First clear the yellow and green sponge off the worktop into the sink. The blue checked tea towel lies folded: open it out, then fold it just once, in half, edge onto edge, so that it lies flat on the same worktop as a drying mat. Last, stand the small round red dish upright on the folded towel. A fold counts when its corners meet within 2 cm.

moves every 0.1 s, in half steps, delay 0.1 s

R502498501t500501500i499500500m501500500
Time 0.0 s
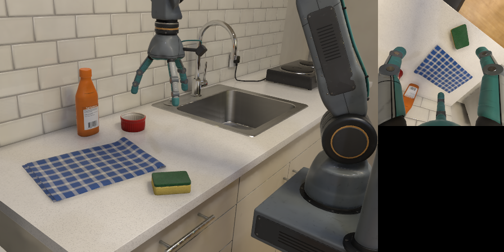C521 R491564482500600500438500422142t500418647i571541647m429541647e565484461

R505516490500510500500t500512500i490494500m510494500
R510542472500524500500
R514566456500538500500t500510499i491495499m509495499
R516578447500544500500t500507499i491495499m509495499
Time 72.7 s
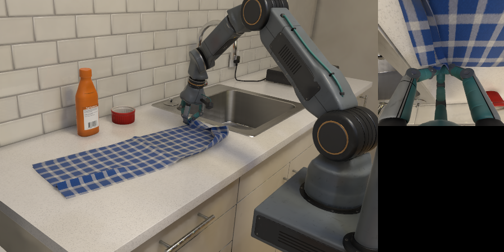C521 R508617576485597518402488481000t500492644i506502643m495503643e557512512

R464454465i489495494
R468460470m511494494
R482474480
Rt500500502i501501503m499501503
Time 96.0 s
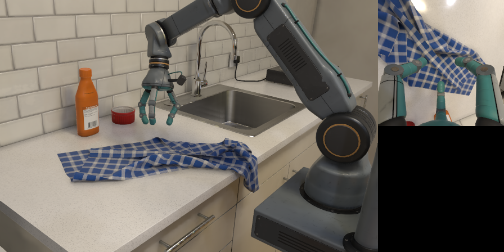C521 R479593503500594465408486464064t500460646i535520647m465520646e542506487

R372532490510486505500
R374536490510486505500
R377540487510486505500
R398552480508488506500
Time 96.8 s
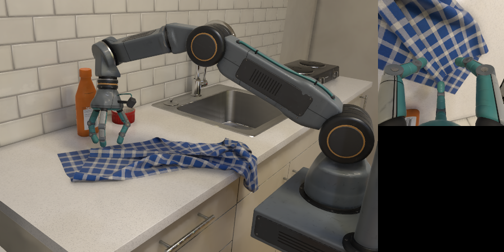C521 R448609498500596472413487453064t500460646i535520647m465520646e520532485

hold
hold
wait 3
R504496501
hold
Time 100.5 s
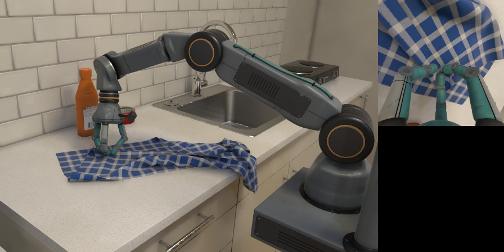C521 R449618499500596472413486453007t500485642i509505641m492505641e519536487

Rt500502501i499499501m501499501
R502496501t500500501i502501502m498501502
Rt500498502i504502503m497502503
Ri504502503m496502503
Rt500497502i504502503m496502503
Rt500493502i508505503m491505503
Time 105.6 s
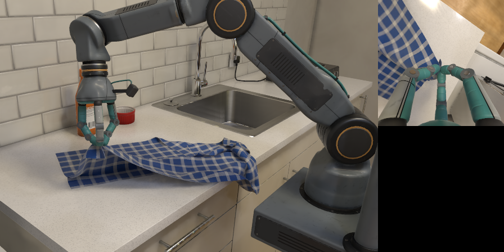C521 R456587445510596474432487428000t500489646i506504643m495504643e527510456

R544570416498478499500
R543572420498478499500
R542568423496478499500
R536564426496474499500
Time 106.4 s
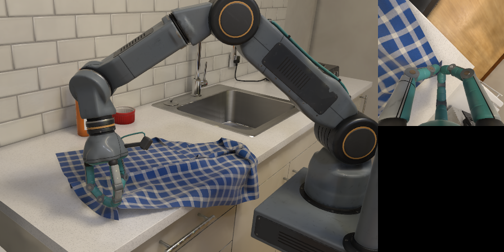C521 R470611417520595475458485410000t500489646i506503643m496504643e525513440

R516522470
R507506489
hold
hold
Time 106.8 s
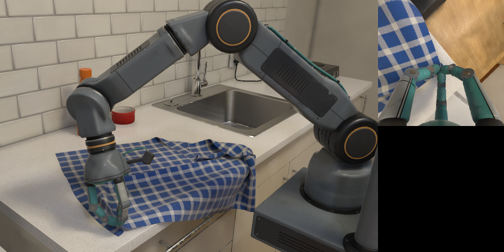C521 R472615411523594475467483407000t500489646i506503643m496504643e524515438

hold
hold
hold
hold
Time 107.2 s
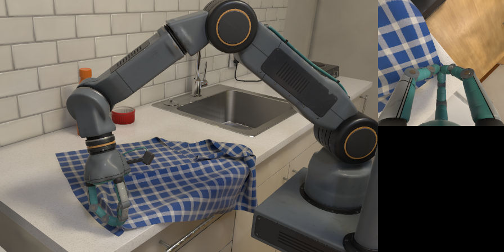C521 R472615412523594475467483407000t500489646i507503643m496504643e524515438

hold
hold
hold
hold
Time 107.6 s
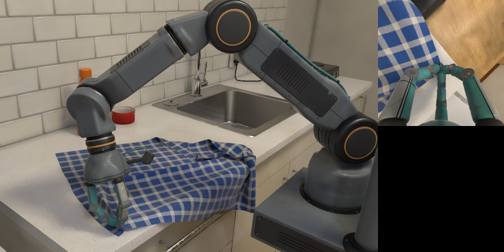C521 R472615412523594475467483407000t500489646i507503643m496504643e524515438

hold
hold
hold
hold
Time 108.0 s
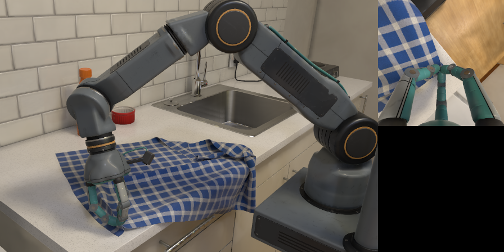C521 R472615412523594475467483407000t500489646i507503643m496504643e524515438

hold
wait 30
R502514501t500514492i486493491m512492491
R502526499t500518490i482491487m516489487
R502524499t500512493i488494492m510493492
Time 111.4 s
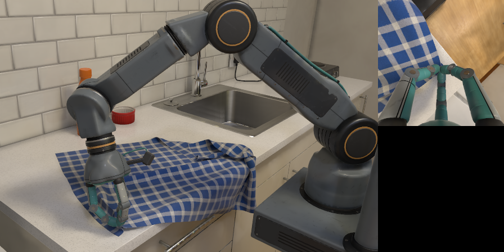C521 R472617412523594475467483407000t500489645i506503643m496504643e523516438

R499512496t500500499i500501500m498500500
R499500496t500492501i510507503m488505503
R498500494t500491502i511507504m487506504
R500498492t500487502i513508503m485507503
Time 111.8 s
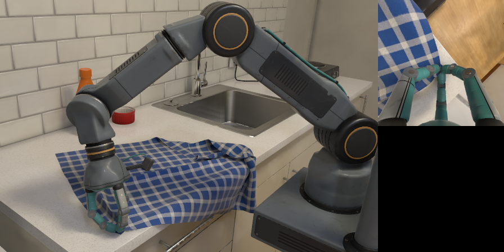C521 R472618411523594475467483407009t500487645i511506645m490506644e523517438

R500500492t500487502i507504501m492504501
R500500494t500485501i506503500m494503500
R500500494t500484502i505503500m494503501
R500500494t500485502m493504501
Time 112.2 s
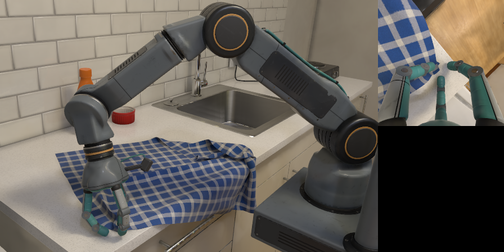C521 R471618409523594475467483407034t500474645i521512646m479512646e523517437

R500500494t500485502i505503500m491505501
R500502494t500487502m492505500
R500502494t500487502i505503500m491505500
R500502494t500489502m493504500
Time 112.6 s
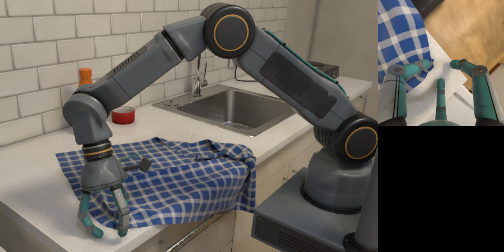C521 R471617408523594475467483407049t500465646i526515646m472516646e523517436

R498502494t500488501i505503500m492504500
R498504494m494503500
R498504494t500489501i505503500m493504500
R500504494
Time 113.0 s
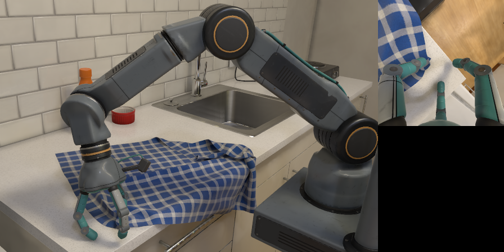C521 R470617407523594475467484407063t500458646i531518647m465520646e522518436

R500504494t500495501i498499500m499501500
R501504496t500505500i491495498m508496499
R501504496t500514498i483490495m517490497
Rt500521495i477487490m524486492
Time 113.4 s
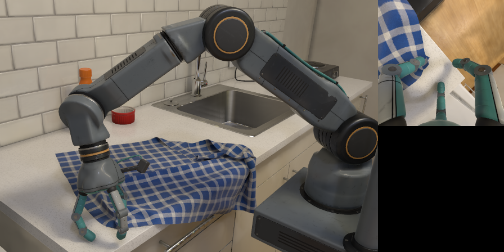C521 R470617406523594476467484407052t500461646i525514645m470518645e522519435

Rt500499501i510506502m496502501
Rt500491503
hold
Rt500491502
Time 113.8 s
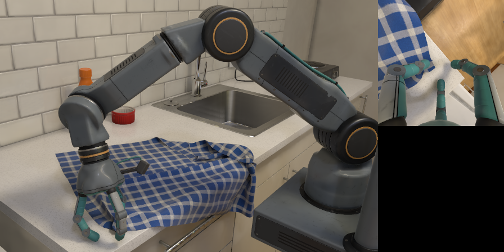C521 R470617405523594475467483407057t500464646i532519647m468519646e522519435

Rt500492501
Rt500492501
Rt500492502
R502488501
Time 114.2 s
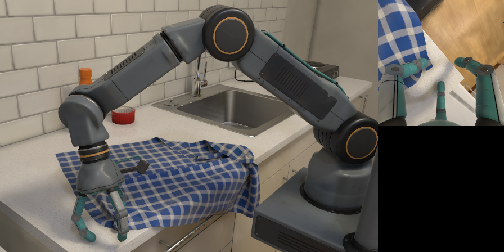C521 R470617405523594475467484407063t500461646i534520647m466520646e522519435

R503462503
R499434511t500483500i509505500m490506501
R491418526t500478498i520511500m480512500
R478422552t500476499i525514500m475514500
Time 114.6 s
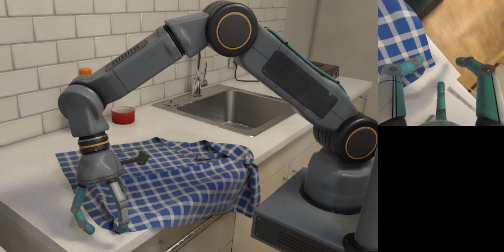C521 R470610406523594475467483407078t500448648i539522647m461523647e524516435

R465442584t500486499
R455460607
R449472622
R448474626
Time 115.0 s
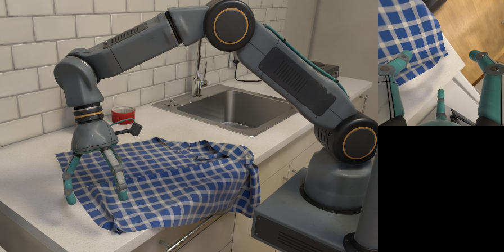C521 R463601420523594475467483407123t500430646i560535647m440534647e524515442

R448476626
R449478622503500503500
R448484614505504509500
R452490604508510519500
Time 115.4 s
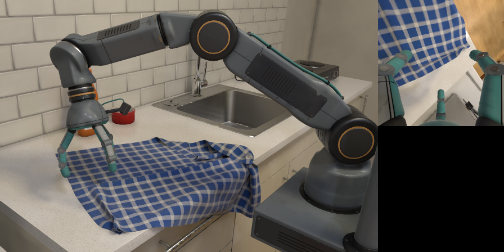C521 R454597442523594475467483407124t500430646i561535647m439535647e518522453

R457494594511516528500
R461496587513520536500
R462498582514522540500
R461500579514522540500
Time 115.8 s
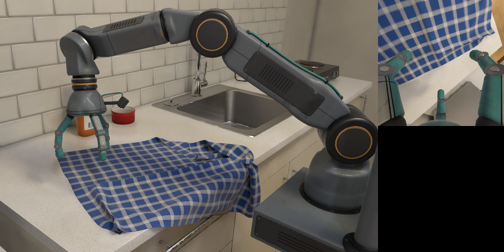C521 R446597458505598479462483409124t500430646i561535647m439535647e519522461

R459502579514524540500
R459502579514524540500
R460502581516524541500
R461504579516522541500
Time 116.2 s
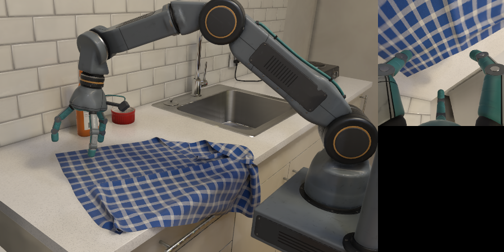C521 R438597472481598488454481414124t500430646i561535647m439535647e524515465

R461504579516522541500
R460508575514522540500
R459516571513522538500
R461532558512518532500
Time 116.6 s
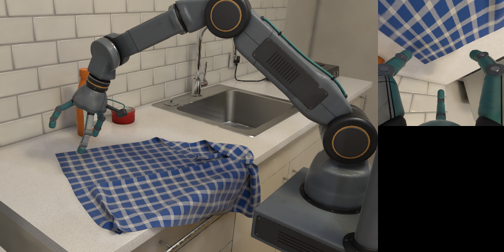C521 R430599486459591501448477418124t500430646i561535647m439535647e528512468

R461556539
R469562522
R482546510501502504500
hold
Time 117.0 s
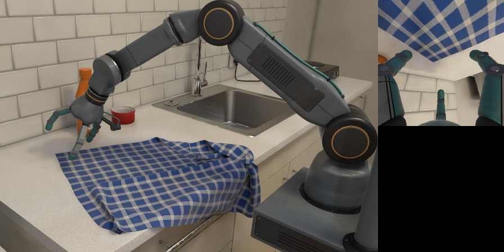C521 R423608493450586507445475420124t500430646i561535647m439535647e523518471

hold
R502498499
hold
R502500499
R504512499
